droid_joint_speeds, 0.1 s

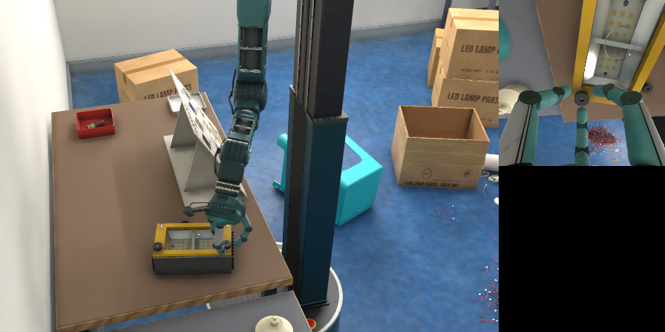R joints -68 9 85 -9 -54 -167, 252 382 96, 0 0 -100, -55 -84 0, 40, tips 0 -28 152, 24 14 152, -24 14 152. Torso joints 844. Base. Camera 463 1443 1117, -20 -79 -58, -97 25 0

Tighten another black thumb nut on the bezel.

[0.00, 0.00, 0.00, 0.00, 0.00, 0.00, 0.79, 0.000, 0.000, 0.000, 0.000, 0.000, 0.000, 0.000, 0.000, 0.000, 0.000, 0.000, 0.000, 0.00]
